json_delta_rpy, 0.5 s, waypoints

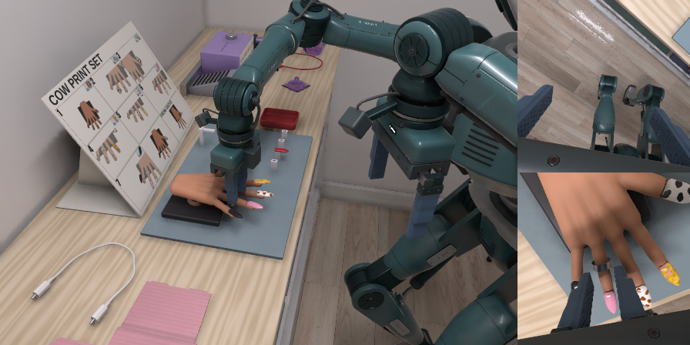R 534 -71 80, 1 0 -100, -61 -79 -1, 25. L 367 219 277, 0 0 -100, 0 -100 0, 110. Base. Camera 635 644 666, -16 -78 -60, -98 19 1

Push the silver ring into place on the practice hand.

{"right": {"position": {"x": 0.1, "y": 1.8, "z": -1.9}, "rotation": {"roll": -2.9, "pitch": 2.3, "yaw": -0.1}, "grip": 0.26}}
